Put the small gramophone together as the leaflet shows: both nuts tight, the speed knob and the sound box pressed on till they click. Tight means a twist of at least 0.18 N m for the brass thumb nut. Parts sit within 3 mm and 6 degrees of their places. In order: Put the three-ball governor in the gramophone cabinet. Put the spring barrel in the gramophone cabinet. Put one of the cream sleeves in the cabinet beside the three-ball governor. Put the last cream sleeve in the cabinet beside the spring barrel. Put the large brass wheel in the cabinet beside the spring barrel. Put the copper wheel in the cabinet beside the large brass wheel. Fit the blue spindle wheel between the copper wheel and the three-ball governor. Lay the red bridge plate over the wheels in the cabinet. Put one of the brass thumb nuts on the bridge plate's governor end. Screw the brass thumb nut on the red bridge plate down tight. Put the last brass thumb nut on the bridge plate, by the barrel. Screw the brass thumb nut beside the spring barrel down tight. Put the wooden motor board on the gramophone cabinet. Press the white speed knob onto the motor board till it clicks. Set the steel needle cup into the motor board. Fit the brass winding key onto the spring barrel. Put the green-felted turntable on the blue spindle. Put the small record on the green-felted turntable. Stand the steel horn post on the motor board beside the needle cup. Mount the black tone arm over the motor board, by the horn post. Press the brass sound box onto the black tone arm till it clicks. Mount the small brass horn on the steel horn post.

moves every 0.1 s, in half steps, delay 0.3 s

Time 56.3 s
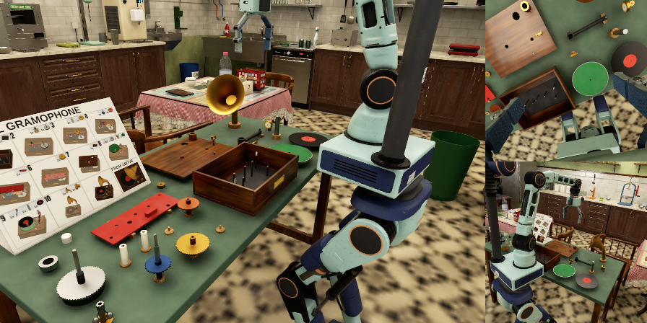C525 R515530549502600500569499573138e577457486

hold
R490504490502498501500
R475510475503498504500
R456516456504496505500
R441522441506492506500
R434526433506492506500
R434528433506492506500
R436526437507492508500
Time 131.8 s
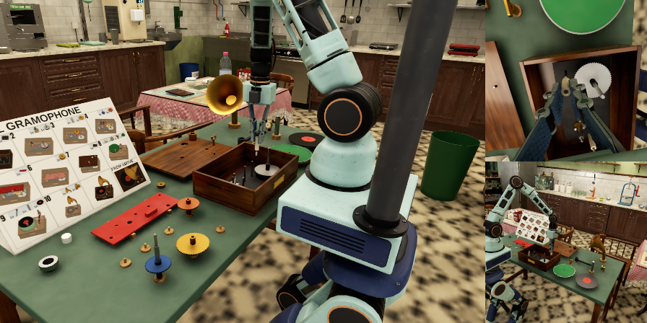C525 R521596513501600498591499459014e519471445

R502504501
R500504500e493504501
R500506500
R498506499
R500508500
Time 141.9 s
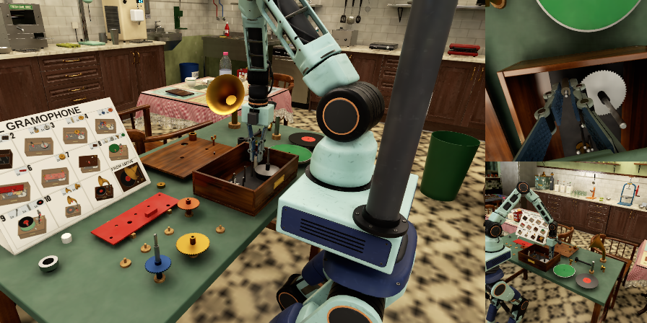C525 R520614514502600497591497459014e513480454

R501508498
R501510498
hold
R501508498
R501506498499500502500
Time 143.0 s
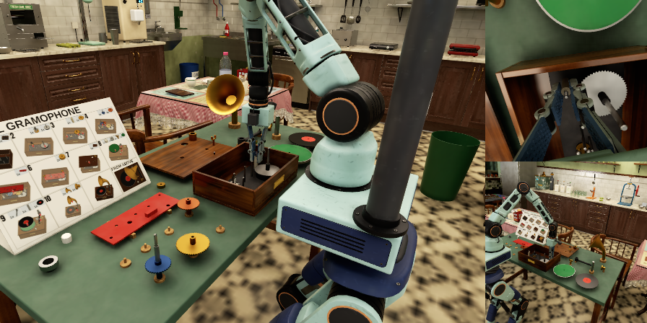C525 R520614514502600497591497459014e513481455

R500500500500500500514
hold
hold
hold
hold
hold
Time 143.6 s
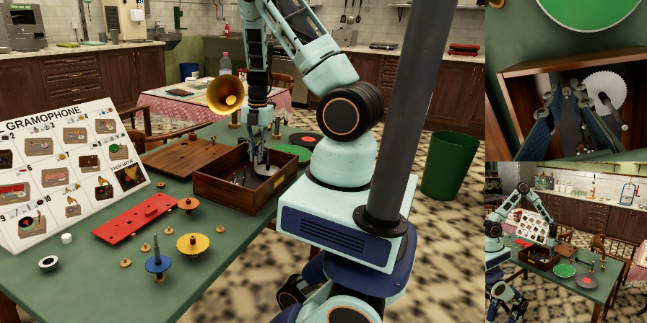C525 R520614514502600497591497459020e513481454

R500478500502500501500
R500452500
R499428497501500503505
R499414497
R498408495499498502500
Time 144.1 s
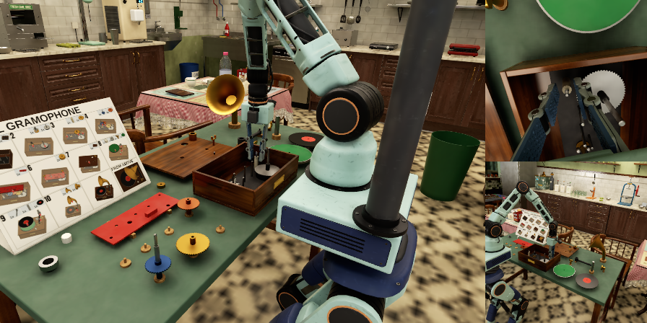C525 R520611514502600498591497459028e513480453

R495418488499496502497
R487448466500488500500
R477474442500476500500
R470494425500470500500
R471502419500468500500
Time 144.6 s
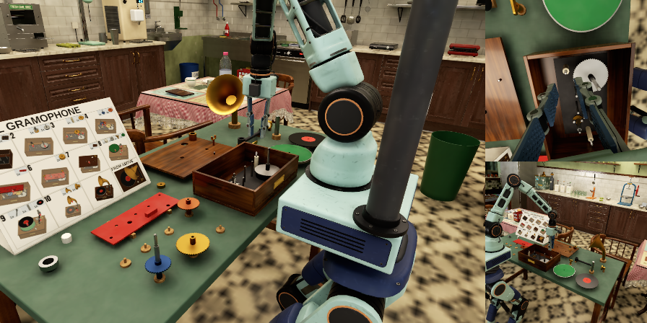C525 R520589511500600499592500462030e521468441

R468506415498468499500
R468506415498468499500
R467508412498468499500
R471506414498468499500
R468506415500468500500
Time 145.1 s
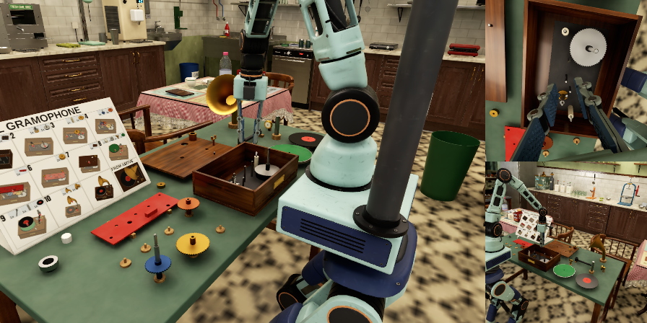C525 R511588490500600499599499490030e530460428

R467506414499468502500
R467506414497468501500
R468506415498468499500
R470504416498468499500
R471504414497468501500
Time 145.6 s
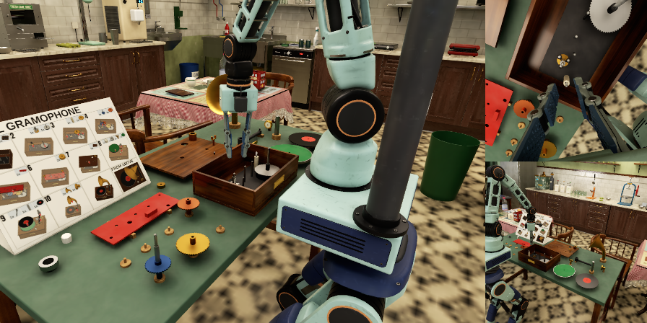C525 R502590466501600499598499521030e539456418

R469504413499468502500
R467504414500468500500
R467504414498468499500
R467506412497468501500
R468508415497468501500
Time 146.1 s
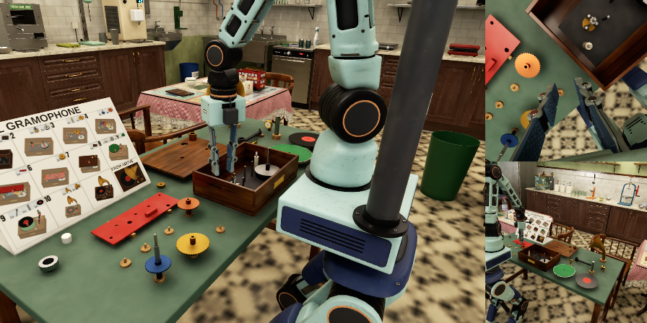C525 R494591442501600500587499550030e543455413

R467510417497468501500
R469510418497468501500e477506472
R472514421497470501500
R476534435499476502500
R480558448499484502500
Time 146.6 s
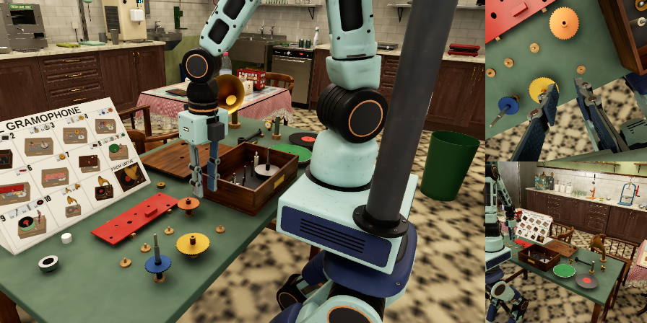C525 R484593418502600500567498574030e540456408

R488578464498490499500
R495584479498494499500
R500568491
R503542499
R503520504
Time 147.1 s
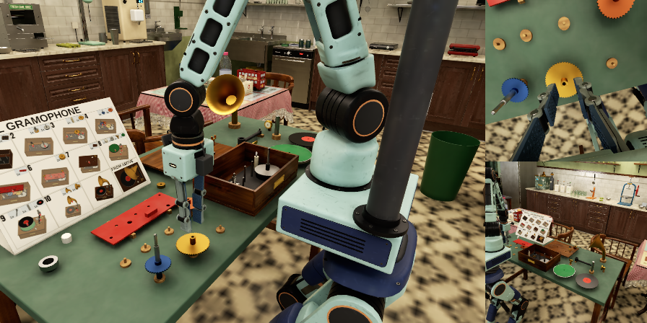C525 R479608403503600501553498585030e525461399

R499506502499500502500
hold
R500498500
hold
hold
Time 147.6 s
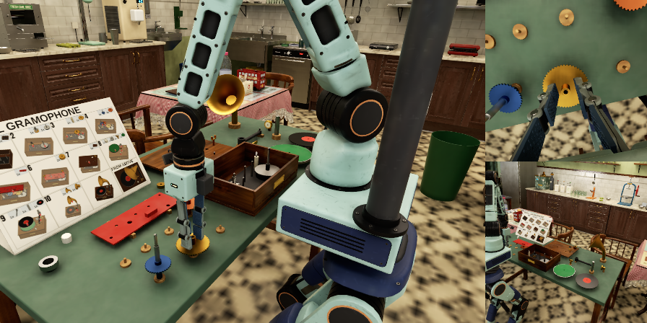C525 R479616403502600500553499585030e515467398

R503500499500500500496
R501500498
R501500498500500500494
hold
R500502500500500500479
hold
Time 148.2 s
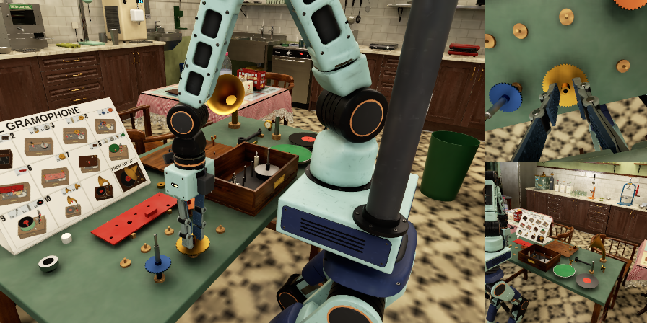C525 R479616402502600500553499585026e515466398

R500500500
hold
hold
hold
hold
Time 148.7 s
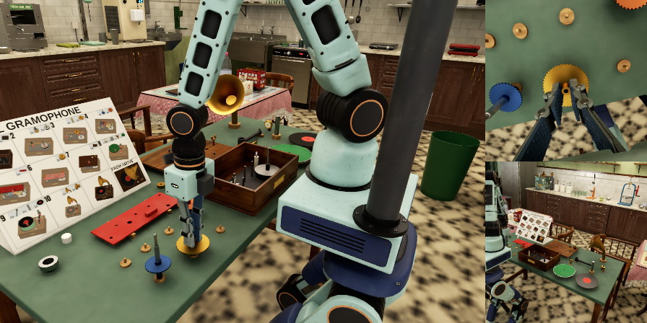C525 R480616402502600500553499585014e515466398

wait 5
R503476499
R504452500
R503432511
R500420525
R503418540
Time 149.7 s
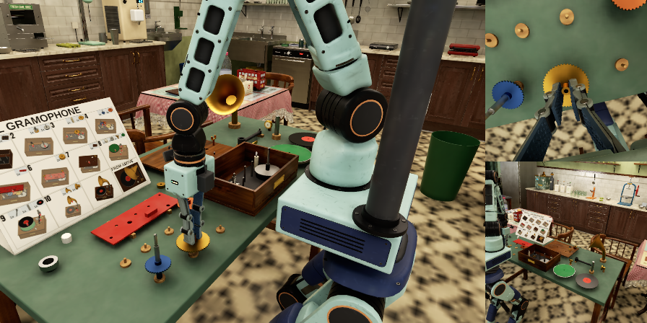C525 R480612402502600500553499585013e517465398

R507426554
R514448567
R522470578
R529486586
R534494589
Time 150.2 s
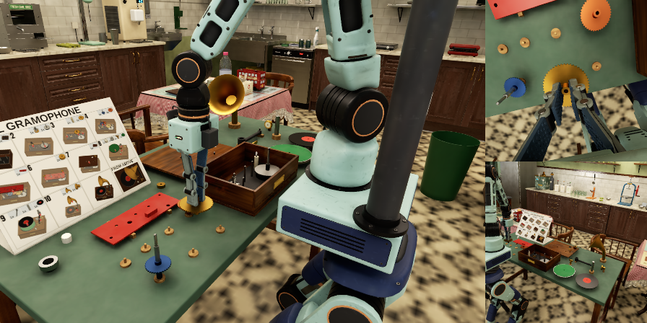C525 R481592412501600500553500585013e537456405

R536500590
R534502589
R533502590
R535500591
R535500591
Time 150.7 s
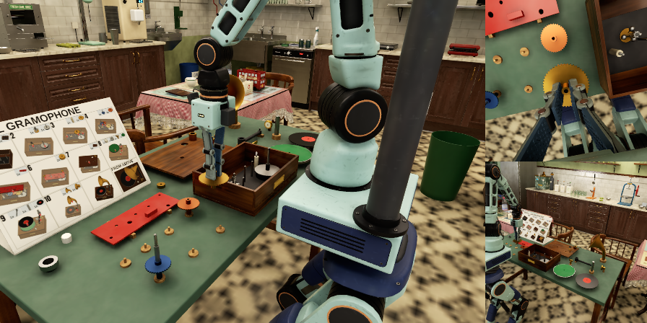C525 R490589436501600499553500585013e544455412

R533500588
R532498589
R533498590
R534498589e472512523
R534498589
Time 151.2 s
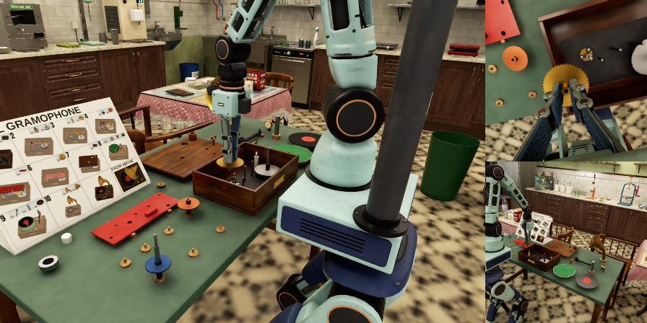C525 R500589461501600499553500585013e541455417

R533498590
R534502589
R536518576
R540534560
R529536536
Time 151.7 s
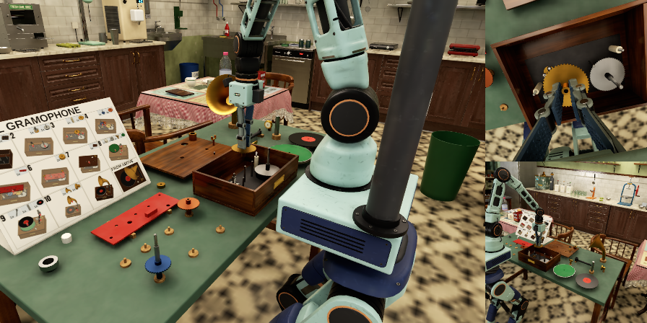C525 R510589486501600499553500585013e534459426

R513530514
R504516502
hold
hold
hold
